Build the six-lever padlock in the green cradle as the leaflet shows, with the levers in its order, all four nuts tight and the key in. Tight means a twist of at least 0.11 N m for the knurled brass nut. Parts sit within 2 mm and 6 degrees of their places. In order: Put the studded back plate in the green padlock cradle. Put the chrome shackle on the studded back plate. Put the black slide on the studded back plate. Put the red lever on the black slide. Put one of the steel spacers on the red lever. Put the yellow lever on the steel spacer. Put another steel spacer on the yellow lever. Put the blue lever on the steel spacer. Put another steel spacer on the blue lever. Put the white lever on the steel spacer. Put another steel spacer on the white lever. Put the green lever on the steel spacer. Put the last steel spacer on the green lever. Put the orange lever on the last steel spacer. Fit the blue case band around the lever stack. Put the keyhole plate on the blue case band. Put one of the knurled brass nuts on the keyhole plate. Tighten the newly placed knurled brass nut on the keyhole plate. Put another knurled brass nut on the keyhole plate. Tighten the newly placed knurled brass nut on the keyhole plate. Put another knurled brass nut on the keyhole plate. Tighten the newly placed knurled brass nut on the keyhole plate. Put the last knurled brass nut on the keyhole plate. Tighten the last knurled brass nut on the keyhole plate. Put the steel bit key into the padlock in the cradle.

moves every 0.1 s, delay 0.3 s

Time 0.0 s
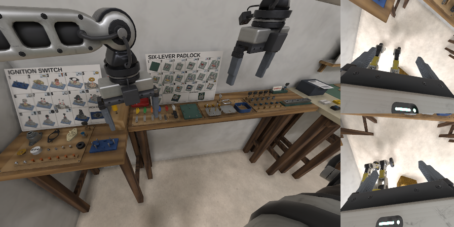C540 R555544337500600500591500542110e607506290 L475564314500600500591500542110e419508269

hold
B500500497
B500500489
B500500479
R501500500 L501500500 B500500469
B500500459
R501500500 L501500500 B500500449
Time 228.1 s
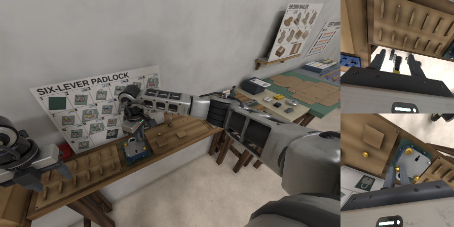C540 R467612337500600500462500407019e538561321 L413604289500600500588500548061e378527230

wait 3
R500493500
R501487500500497500500
R504487503500486500500
R509492507500474500500
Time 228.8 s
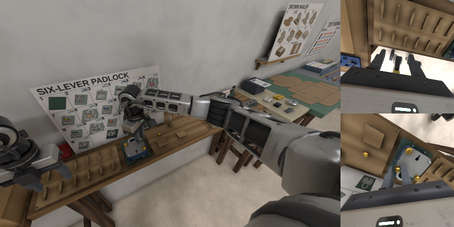C540 R467612337500600500462500408020e538560321 L413604289500600500588500548061e378527230

R514497510500464500500
R516500511500458500505
R516502511500456500500
R516504512500455500500
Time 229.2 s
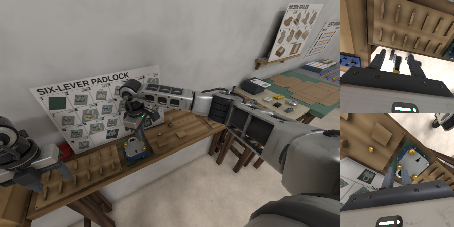C540 R469608339500600500482500402020e540558323 L413604289500600500588500548061e378527230

R516505511500455500500
R516506511500455500500
R515507511500455500500
R515508511500456500500
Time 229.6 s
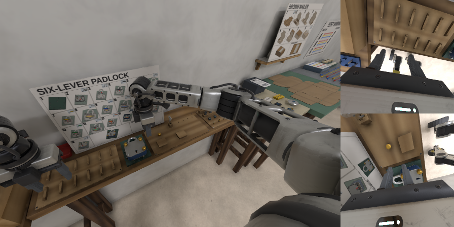C540 R476608344500600500546500411025e546555324 L413604289500600500588500548061e378527230

R514507509500457500500
R511506507500460500500
R508508506501475500500
R505509504501490500500
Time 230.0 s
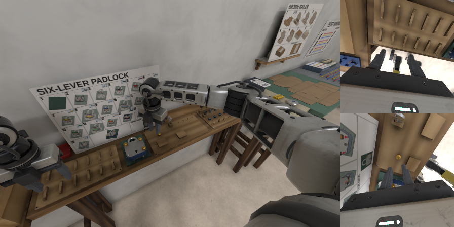C540 R483611348500600500591500459025e551553324 L413604289500600500588500548061e378527230

R504507502
hold
R500500500
hold
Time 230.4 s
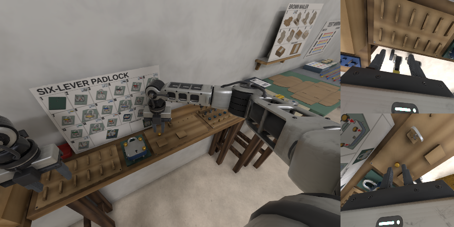C540 R486615351500600500600500497025e554554324 L413604289500600500588500548061e378527230

hold
R498504500
R498509500499500500500
R499511500
R499510500
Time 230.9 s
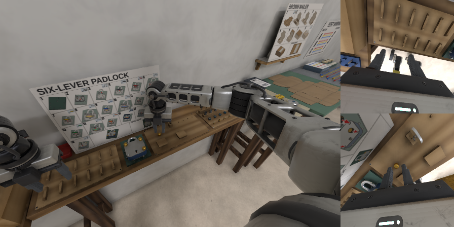C540 R487616351500600500600500497025e554554324 L413604289500600500588500548061e378527230

hold
R500502500
hold
R500500500500500500475
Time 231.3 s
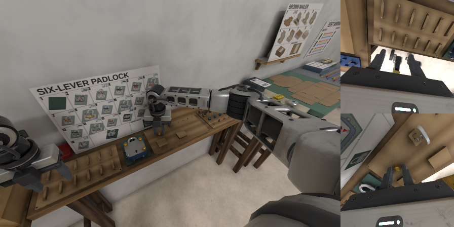C540 R486620351500600499600500497025e552555324 L413603289500600500588500548061e378527230

hold
hold
hold
hold
hold
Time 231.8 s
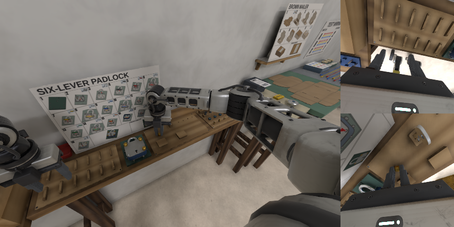C540 R486620351500600500600500497014e552556324 L413604289500600500588500548061e378527230

R500494500
R499487499500499500500
R495484493500492500500
R489484486500483500500
R480481478500472500500
R475478470500463500500
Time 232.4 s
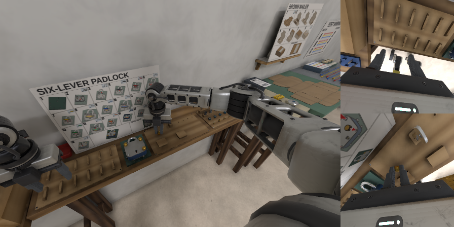C540 R486617351500600500600500499014e553555324 L413604289500600500588500548061e378527230

R472481466500457500500
R471488465500455499500
R471495465500455500500
R472499467500456500500e476501497
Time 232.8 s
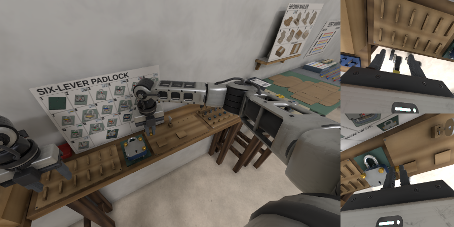C540 R477608340500600500589500545014e549551325 L413604289500600500588500548061e378527230

R475501470500461500500e476502496
R478503474500468500500e478503495
R485505482500479501500
R492508490499490500500
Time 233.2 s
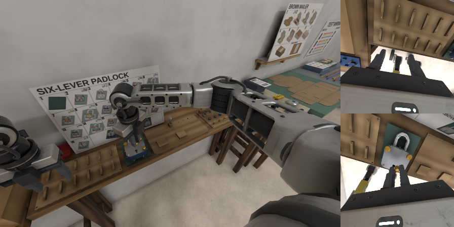C540 R464606325500600500542500591014e538549325 L413603289500600500588500548061e378526230

R497505497499496500500
R499502499
hold
hold
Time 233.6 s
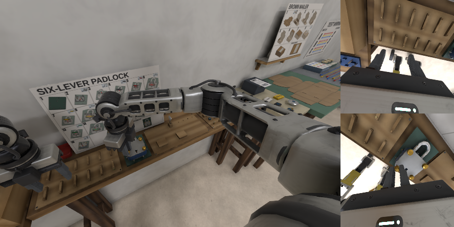C540 R459608318500600500516500599014e531551323 L413603289500600500588500548061e378527230

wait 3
R500502500
R501505501
R501507500
R500506500501504500500
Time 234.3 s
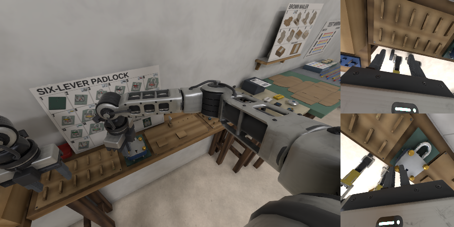C540 R459609318500600500516500599014e531551323 L413603289500600500588500548061e378527230

R500503500501525500500
R500501501500547500500
R500501501500557500500
R500501501500559500500
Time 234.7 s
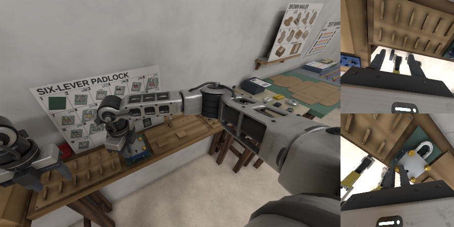C540 R459611318500600500523500597014e531552323 L413603289500600500588500548061e378527230

R500501501500559500500
R500501500500559500500
R500501500500560500500e501512496
R500501500500560500500
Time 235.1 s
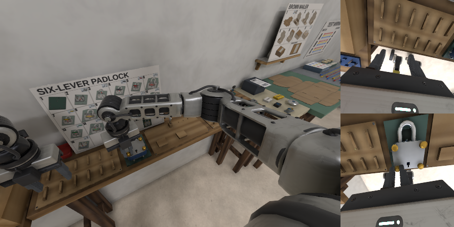C540 R459611318500600500588500547014e531555322 L413603289500600500588500548061e378527230

R500501500500559500500
R500501500500559500500
R500501500500559500500
R500501501500559500500
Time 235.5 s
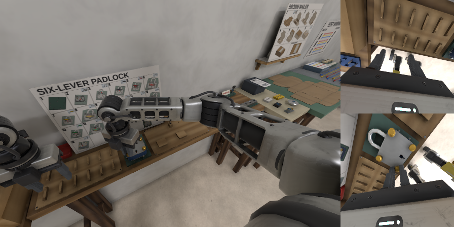C540 R459611318500600500592500460014e531559320 L413603289500600500588500548061e378527230

R500501501500560500500e499514494
R500501501500560500500
R500501501500559500500
R500501501500559500500
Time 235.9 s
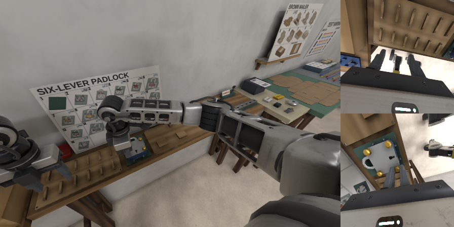C540 R459611318500600500527500404014e531562319 L413603289500600500588500548061e378527230

R500501501500560500500e499505497
R500501501500560500500
R500501501500559500500e500500500
R500501501500555500500
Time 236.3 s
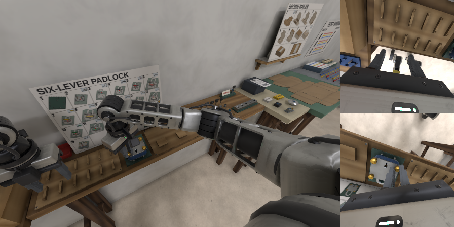C540 R459611318500600500441500419014e530568316 L413603289500600500588500548061e378527230

R500501501500535500500
hold
hold
hold
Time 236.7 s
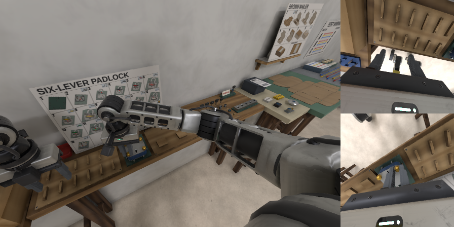C540 R459611318500600500401500488014e530569316 L413603289500600500588500548061e378527230

R500502501500475500514
R500502501500450500506
R500501500500441500500
R500499500500441500500
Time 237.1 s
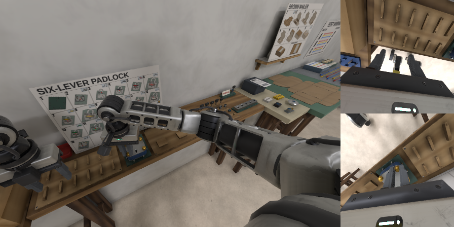C540 R459611318500600500401500488015e530569315 L413603289500600500588500548061e378527230

R500499500500441500500
R500500500500440501500
R500500500500440501500
R500500500500441500500
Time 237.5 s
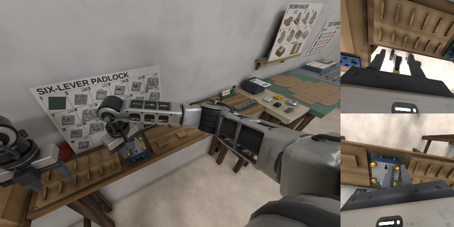C540 R459611318500600500445500416020e531564318 L413603289500600500588500548061e378527230

R500500500500441500500
R500501500500441500500
R500500500500441500500
R500500500500441500500
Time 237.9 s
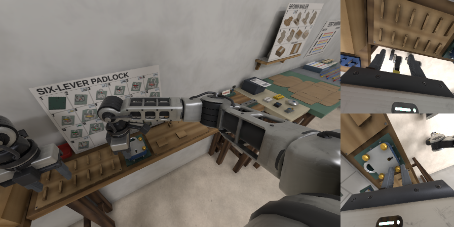C540 R459611318500600500532500405020e531559320 L413603289500600500588500548061e378527230

R499500500500441500500e499496501
R500501500500441500500
R500501500500440500500
R500500500500440500500
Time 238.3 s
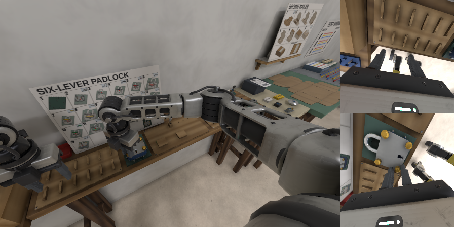C540 R459611318500600500594500466020e531555322 L413603289500600500588500548061e378527230

R500500500500441500500
R500500500500441500500
R500500500500441500500
R500500500500449500488
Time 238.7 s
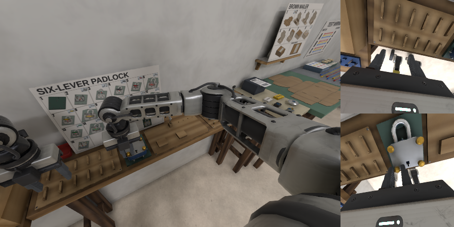C540 R459612318500600500585500552020e531553322 L413603289500600500588500548061e378527230

R500500500500490500500
R500500500500535500500
R500500501500556499500
R500500501500559499500
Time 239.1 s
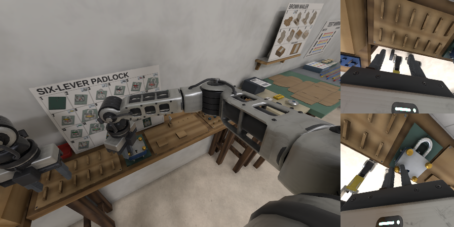C540 R459612318500600500527500596014e531550323 L413603289500600500588500548061e378527230

R500500501500559500500
R500500501501560500500e502509498
R500500501501560500500
R500500500500559500500
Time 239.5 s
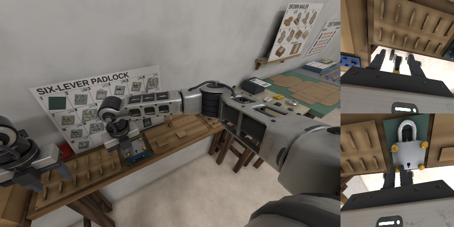C540 R459612318500600500588500548014e531551323 L413603289500600500588500548061e378527230

R500500500500559500500
R500500500500559500500
R500500500500559500500
R500500500500560500500e500512496
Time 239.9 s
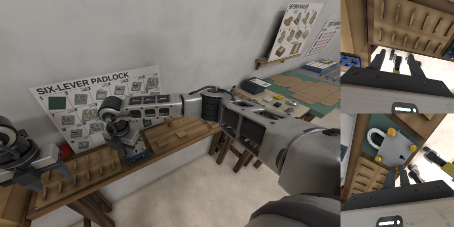C540 R459612318500600500592500461014e531555322 L413603289500600500588500548061e378527230

R500500501500560500500
R500500501500559500500
R500500501500559500500
R500500501500559500500
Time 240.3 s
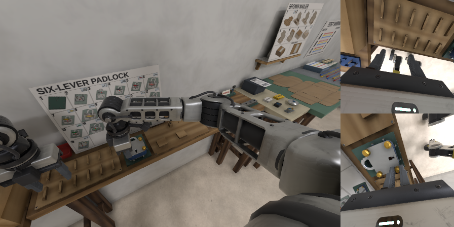C540 R459612318500600500526500403014e531559320 L413603289500600500588500548061e378526230

R500500501500559500500
R500501501500560500500
R500501501500560499500e497514492
R500500501500551499514
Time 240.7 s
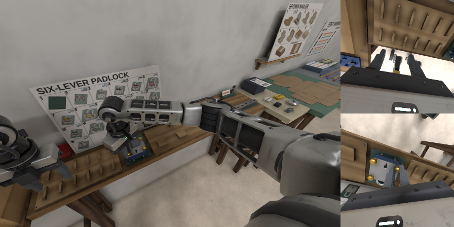C540 R459612318500600500441500419014e531563319 L413603289500600500588500548061e378526230

R500500501501509500506
R500500500501465500500
R500500499500445500500
R500500500500441500500
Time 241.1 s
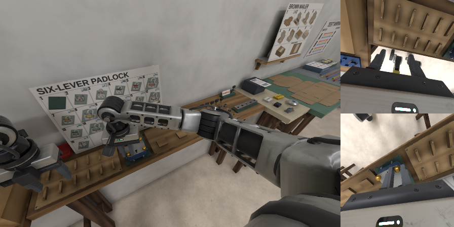C540 R459612319500600500402500481027e530568316 L413603289500600500588500548061e378527230

R500500500500440500500
R500500500499440500500
R500500500500441500500
R500500500500441500500
